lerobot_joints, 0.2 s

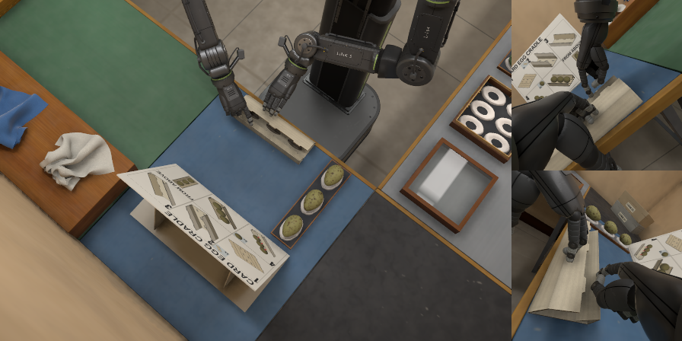R joints 53 31 -107 79 73 -13 -18, 426 -53 35, 1 4 -100, 35 94 5, 0, tips 27 65 80, 24 93 102, 5 34 54, -8 32 49, -18 31 46. L joints 7 19 -74 96 -35 -71 86, 330 6 37, 16 0 -99, -99 -3 -16, 72, tips 13 7 104, 18 -81 106, 3 -72 105, -11 -86 102, -23 -85 87. Torso joints 911. Base. Camera 890 391 1419, -24 -20 -95, -64 77 1
{"right_j1.pos": 53.0, "right_j2.pos": 30.9, "right_j3.pos": -107.1, "right_j4.pos": 79.4, "right_j5.pos": 73.5, "right_j6.pos": -13.0, "right_j7.pos": -18.1, "right_grip.pos": 0, "right_thumb_x.pos": 27.2, "right_thumb_y.pos": 65.5, "right_thumb_z.pos": 79.6, "right_index_x.pos": 23.9, "right_index_y.pos": 93.0, "right_index_z.pos": 101.9, "right_middle_x.pos": 4.7, "right_middle_y.pos": 33.6, "right_middle_z.pos": 53.8, "right_ring_x.pos": -8.2, "right_ring_y.pos": 31.9, "right_ring_z.pos": 49.0, "right_little_x.pos": -18.3, "right_little_y.pos": 31.4, "right_little_z.pos": 45.6, "left_j1.pos": 7.0, "left_j2.pos": 18.6, "left_j3.pos": -73.5, "left_j4.pos": 95.6, "left_j5.pos": -34.7, "left_j6.pos": -71.0, "left_j7.pos": 86.0, "left_grip.pos": 89, "left_thumb_x.pos": 12.6, "left_thumb_y.pos": 7.3, "left_thumb_z.pos": 104.0, "left_index_x.pos": 17.7, "left_index_y.pos": -81.3, "left_index_z.pos": 106.2, "left_middle_x.pos": 3.4, "left_middle_y.pos": -72.4, "left_middle_z.pos": 105.4, "left_ring_x.pos": -10.6, "left_ring_y.pos": -86.2, "left_ring_z.pos": 102.1, "left_little_x.pos": -23.1, "left_little_y.pos": -85.3, "left_little_z.pos": 87.2, "t1.pos": 911.3, "forward.pos": 0.0, "left.pos": 0.0, "turn_left.pos": 0.0}

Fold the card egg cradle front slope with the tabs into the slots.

{"right_j1.pos": 52.6, "right_j2.pos": 29.5, "right_j3.pos": -107.0, "right_j4.pos": 77.3, "right_j5.pos": 71.8, "right_j6.pos": -15.1, "right_j7.pos": -16.5, "right_grip.pos": 0, "right_thumb_x.pos": 27.1, "right_thumb_y.pos": 65.5, "right_thumb_z.pos": 79.6, "right_index_x.pos": 19.9, "right_index_y.pos": 73.9, "right_index_z.pos": 106.6, "right_middle_x.pos": 4.9, "right_middle_y.pos": 32.9, "right_middle_z.pos": 54.2, "right_ring_x.pos": -8.2, "right_ring_y.pos": 32.0, "right_ring_z.pos": 49.0, "right_little_x.pos": -18.3, "right_little_y.pos": 31.6, "right_little_z.pos": 45.2, "left_j1.pos": 5.9, "left_j2.pos": 18.7, "left_j3.pos": -70.7, "left_j4.pos": 98.2, "left_j5.pos": -31.9, "left_j6.pos": -71.8, "left_j7.pos": 81.6, "left_grip.pos": 97, "left_thumb_x.pos": 12.5, "left_thumb_y.pos": 7.2, "left_thumb_z.pos": 104.1, "left_index_x.pos": 17.7, "left_index_y.pos": -85.2, "left_index_z.pos": 105.2, "left_middle_x.pos": 3.4, "left_middle_y.pos": -84.4, "left_middle_z.pos": 105.4, "left_ring_x.pos": -10.8, "left_ring_y.pos": -85.5, "left_ring_z.pos": 102.0, "left_little_x.pos": -23.0, "left_little_y.pos": -84.8, "left_little_z.pos": 87.3, "t1.pos": 910.7, "forward.pos": 0.2, "left.pos": 0.0, "turn_left.pos": 0.0}
